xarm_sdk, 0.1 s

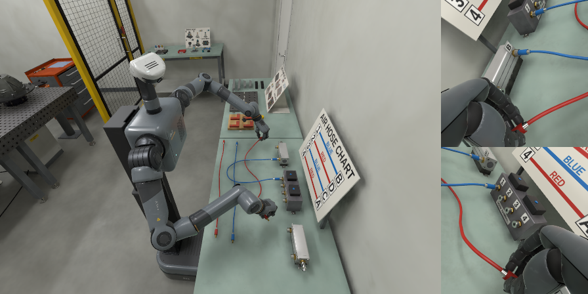R 537 -176 86, 0 -1 -100, 80 60 0, 7, tips 16 34 123, 25 58 124, 6 58 125, -13 42 56. L 538 426 84, -5 13 -99, -79 60 12, 7, tips 16 -34 123, 24 -58 124, 6 -57 124, -13 -42 57. Base. Camera 458 -773 1012, -13 76 -64, 99 11 -8
right.set_servo_cartesian([537.0, -176.3, 85.7, -179.9, 0.4, 126.9])
right.set_gripper_position(66)
right.move_thumb(15.9, 34.1, 123.2)
right.move_index(24.5, 58.3, 124.2)
right.move_middle(5.6, 57.8, 124.6)
right.move_ring(-13.5, 42.0, 56.5)
left.set_servo_cartesian([537.6, 426.3, 84.2, 173.1, 3.8, -127.6])
left.set_gripper_position(65)
left.move_thumb(15.7, -33.7, 123.2)
left.move_index(24.5, -57.6, 124.4)
left.move_middle(5.6, -57.5, 124.4)
left.move_ring(-13.4, -41.8, 57.2)
base.move(0.0, 0.0, 0.0)

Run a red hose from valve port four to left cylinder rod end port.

right.set_servo_cartesian([546.4, -151.6, 90.7, -179.9, 0.5, 138.7])
right.set_gripper_position(0)
right.move_thumb(22.5, 74.0, 102.2)
right.move_index(22.5, 38.9, 115.4)
right.move_middle(5.6, 36.9, 112.6)
right.move_ring(-13.4, 42.1, 56.3)
left.set_servo_cartesian([545.4, 412.6, 88.9, 170.4, 4.0, -139.7])
left.set_gripper_position(0)
left.move_thumb(22.2, -72.8, 102.5)
left.move_index(22.5, -36.6, 114.4)
left.move_middle(5.6, -38.3, 113.1)
left.move_ring(-13.4, -42.2, 56.8)
base.move(-0.1, 0.0, 0.0)
